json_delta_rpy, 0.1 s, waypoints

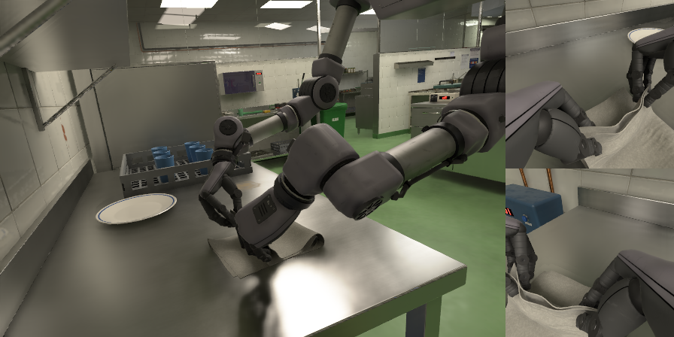R 531 -46 51, -25 47 -85, 96 24 -15, 0, tips 15 31 123, 20 45 124, 5 45 125, -11 47 122, -28 48 109. L 506 64 50, -23 -47 -85, -97 20 15, 0, tips 14 -37 126, 21 -52 126, 5 -51 126, -11 -47 121, -28 -48 110. Base. Camera 678 529 320, -33 -91 -25, -93 36 -10

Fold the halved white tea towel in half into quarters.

{"right": {"position": {"x": 19.3, "y": -0.2, "z": -14.0}, "rotation": {"roll": -0.3, "pitch": 0.7, "yaw": -0.5}, "thumb": {"thumb_x": 3.1, "thumb_y": 28.7, "thumb_z": -11.7}, "index": {"index_x": -0.9, "index_y": -16.3, "index_z": -8.1}, "middle": {"middle_x": 0.0, "middle_y": -8.1, "middle_z": -4.9}, "ring": {"ring_x": -0.4, "ring_y": 0.2, "ring_z": 0.0}, "little": {"little_x": -0.2, "little_y": 0.8, "little_z": 0.0}}, "left": {"position": {"x": 19.5, "y": 0.9, "z": -13.4}, "rotation": {"roll": 0.1, "pitch": 0.6, "yaw": 0.0}, "thumb": {"thumb_x": 5.3, "thumb_y": -39.0, "thumb_z": -19.7}, "index": {"index_x": -1.9, "index_y": 23.4, "index_z": -10.9}, "middle": {"middle_x": 0.0, "middle_y": 11.4, "middle_z": -6.3}, "ring": {"ring_x": 0.8, "ring_y": 4.9, "ring_z": -2.3}, "little": {"little_x": -0.4, "little_y": -0.8, "little_z": 0.0}}, "base": {"forward": 0.1, "left": 0.3, "turn_left": 0.0}}
